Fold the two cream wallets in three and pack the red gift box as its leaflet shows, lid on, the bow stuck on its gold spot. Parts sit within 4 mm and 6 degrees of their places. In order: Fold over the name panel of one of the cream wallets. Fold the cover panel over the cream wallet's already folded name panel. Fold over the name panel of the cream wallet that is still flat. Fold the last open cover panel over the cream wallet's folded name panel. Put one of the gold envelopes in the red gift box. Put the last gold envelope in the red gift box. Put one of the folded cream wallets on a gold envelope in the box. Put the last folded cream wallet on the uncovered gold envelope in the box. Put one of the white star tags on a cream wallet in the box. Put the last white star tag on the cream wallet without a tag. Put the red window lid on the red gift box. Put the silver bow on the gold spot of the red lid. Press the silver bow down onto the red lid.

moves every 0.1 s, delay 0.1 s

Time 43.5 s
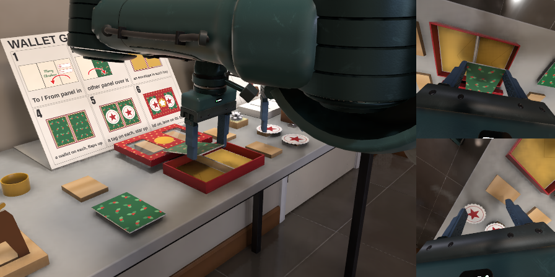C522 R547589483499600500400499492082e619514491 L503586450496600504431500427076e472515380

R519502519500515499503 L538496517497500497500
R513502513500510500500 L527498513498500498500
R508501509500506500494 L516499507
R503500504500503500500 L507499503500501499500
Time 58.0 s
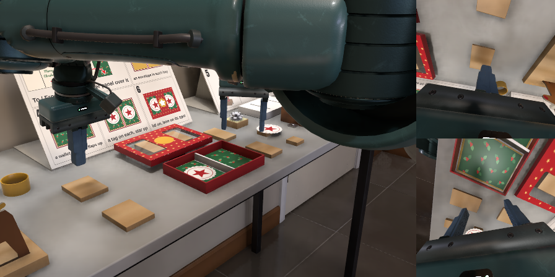C522 R526588487500600500401500511076e600514491 L441583427490599510431500427000e456512349

R530499543500499500500
R528499540
R524500534501499500500
R516504523
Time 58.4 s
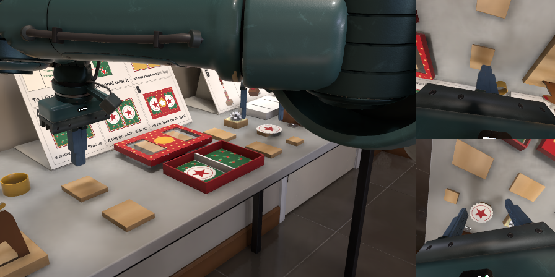C522 R537588503500600499401500510080e609514491 L441583427490599510431500427000e456512349

R508508511
R503506504500500499503
hold
hold
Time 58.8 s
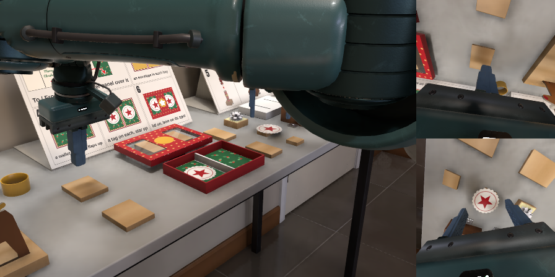C522 R542590509500600500400500509080e612515491 L441583427490599510431500427000e456512349

R499500500500500500495
hold
hold
hold
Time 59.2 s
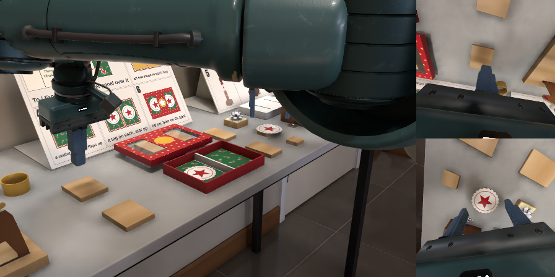C522 R542590509500600500400500509078e612515491 L441583427490599510431500427000e456512349

R500504499
R501509500
R501515500500499500500
R500518500
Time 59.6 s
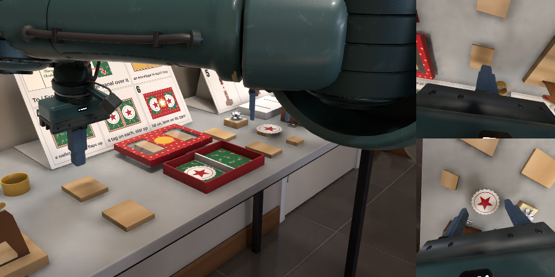C522 R542593509500600500400500509078e612517491 L441583427490599510431500427000e456512349

R500516500
R501511500
R501505500
hold
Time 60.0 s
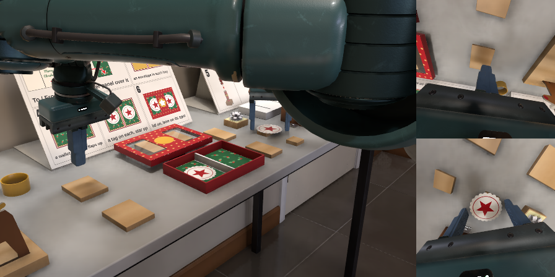C522 R542599509500600500400500508078e611519491 L441583427490599510431500427000e456512349

hold
R500500500500500500492
hold
hold
hold
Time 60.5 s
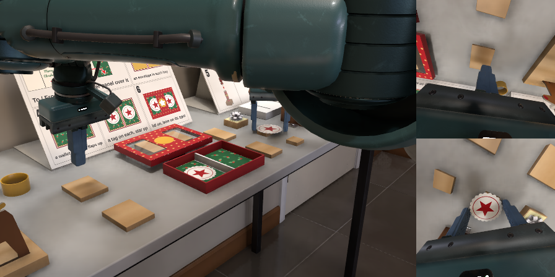C522 R542599509500600500400500508070e611519491 L441583427490599510431500427000e456512349

R500500500500500500493
hold
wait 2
R499497500500500501497
R499491500
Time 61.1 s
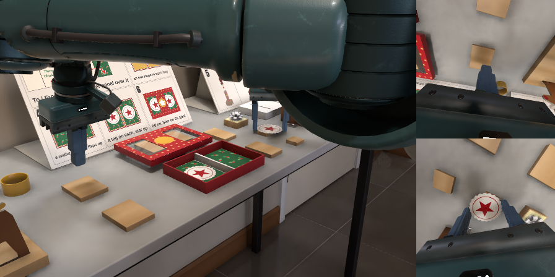C522 R542599509500600500400500508066e611519491 L441583427490599510431500427000e456512349

R495486493500500500500
R488484481e493491501
R481486469500501500500e487490501
R476491461500502500500e482495500
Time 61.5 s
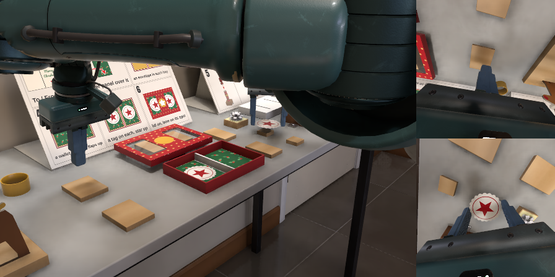C522 R539593505500600500400500508065e610517491 L441583427490599510431500427000e456512349

R473495456500502500500
R473496456500502500500
R473497455499502499500
R473497456499502500500
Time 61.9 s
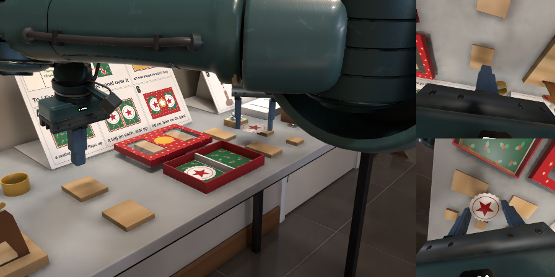C522 R527590485500600500401500512065e597515491 L441583427490599510431500427000e456512349

R474496458
R476496461500501500500
R481497469500501500500
R487499480499501500500
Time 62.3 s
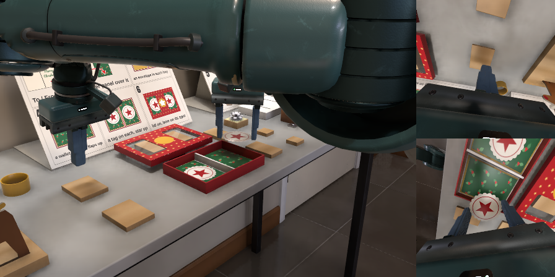C522 R516589467500600500401500514065e585516488 L441583427490599510431500427000e456512349

R494499490e491498497
R498500496e497497499
R499500499
hold
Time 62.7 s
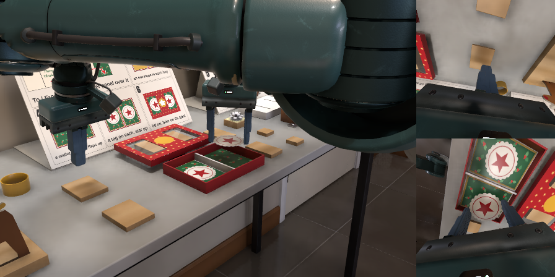C522 R513588463500600499401500515065e583515487 L441583427490599510431500427000e456512349

R500500500
R500503500
R500508500501501500500
R500514499
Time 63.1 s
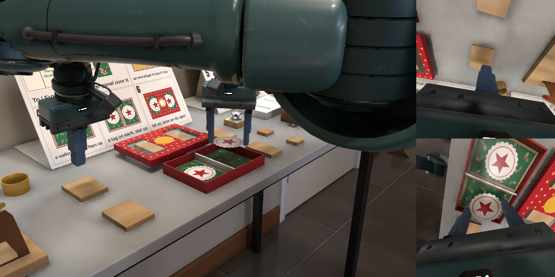C522 R513590463500600500401500515065e582516487 L441583427490599510431500427000e456512349

R500519499500501500500
R500519500
R501515500
R500508500
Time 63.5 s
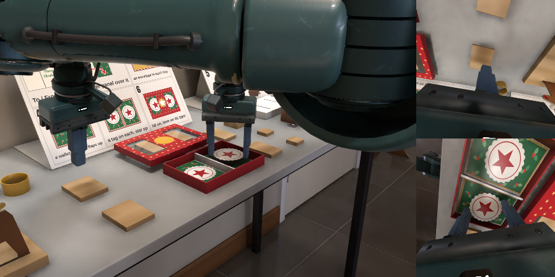C522 R513597463500600500401500516065e581520486 L441583427490599510431500427000e456512349

R500504500
R500501500500500500506
hold
hold
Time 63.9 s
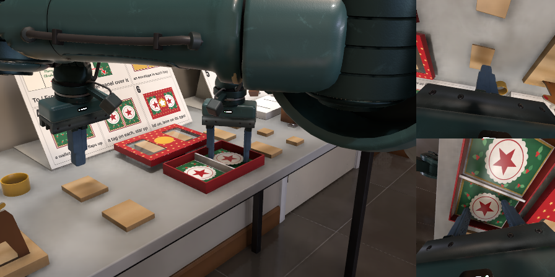C522 R513598463500600500401500516070e581520486 L441583427490599510431500427000e456512349

hold
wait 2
R500494500 L503501505
R500487501500499500496 L506502512
R498479504500497500500 L511503523
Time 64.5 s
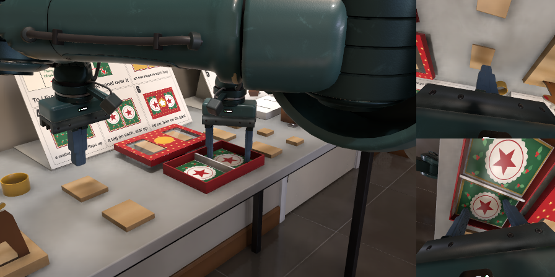C522 R513596463500600500401500516071e582519486 L442583429490599510432500427000e457513352

R496474508501494500490 L515504533
R493481515502489501500 L519505540
R491493520502485501490 L521505544
R489499522503483501500 L520505542
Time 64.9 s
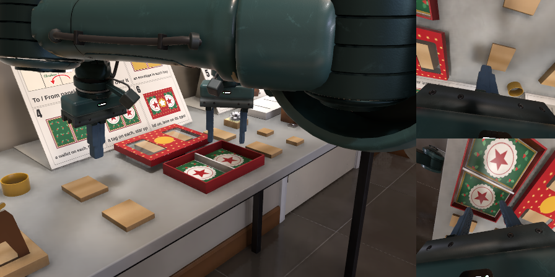C522 R511588466499600501400499506058e582515487 L448585441491599509432500427000e461515363

R489500522503483501490 L517505536
R489500522503483501500 L512503526
R489500522503483501489 L508502516
R489499521503483501500 L503501507
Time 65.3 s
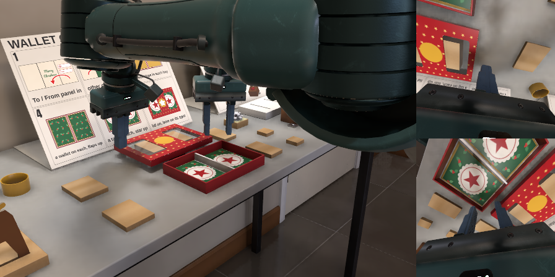C522 R507588476497600504402498480039e580515486 L455586457491599509432500427000e471518379

R488499521503482501489
R489500522503482501500 L500500501
R489500522502483501490
R489499521502483501500 L500500500
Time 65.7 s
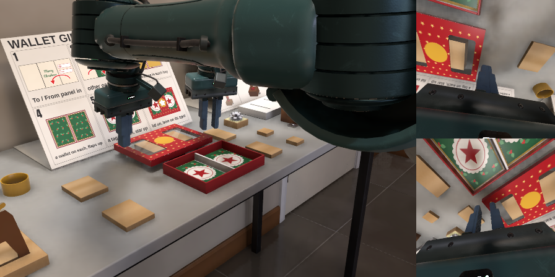C522 R502588486495600507411499455019e578516485 L456587459490599509432500427000e473518381

R489499521503483501496
R490499520503485501500
R491500517503487501495
R493500512502490501500
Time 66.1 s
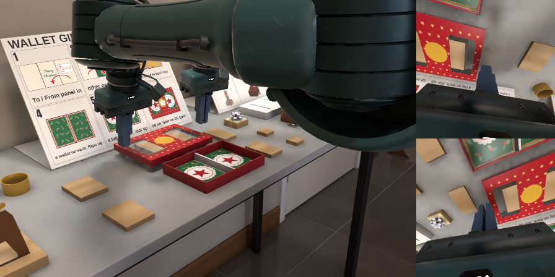C522 R497587496491599509426500433000e574517483 L456587459490599509432500427000e472518381

R496500507501494501500
hold
R500500501
R500500500500500500500
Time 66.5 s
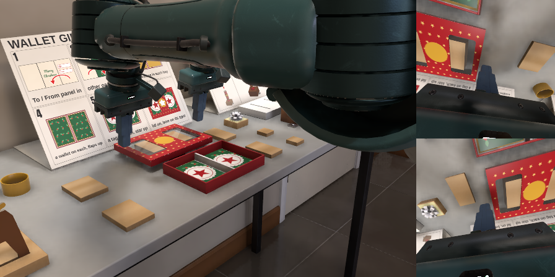C522 R495587498490599509432500427000e574518483 L456587459490599510432500427000e472518381

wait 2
R499503500 L500503500
R499508501 L500508500
R499514501500499500500 L500513501
R499517500 L500516501
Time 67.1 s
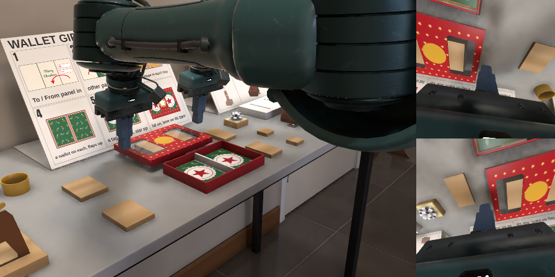C522 R495590499490599509432500427000e573519482 L456589459490599510432500427000e473519381

R499515500 L501514500
R499511500 L500510500
R498505499 L501504502
R497502497 L503502503
